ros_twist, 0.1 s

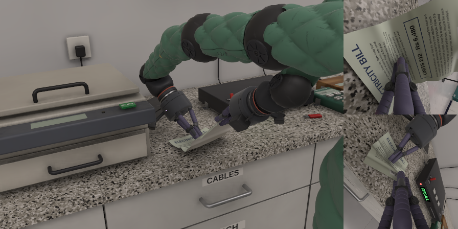R 470 161 107, 83 12 -55, 53 13 84, 5. L 557 180 18, -67 -29 -68, -63 -27 73, 2. Camera -223 590 454, 85 -36 -38, -40 -91 -4

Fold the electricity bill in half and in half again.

right_twist: {linear: {x: -0.021, y: -0.006, z: -0.048}, angular: {x: -0.06, y: 0.32, z: 0.00}}
right_gripper: {position: 0.007}
left_twist: {linear: {x: 0.000, y: 0.000, z: 0.000}, angular: {x: 0.00, y: 0.00, z: 0.00}}
left_gripper: {position: 0.000}
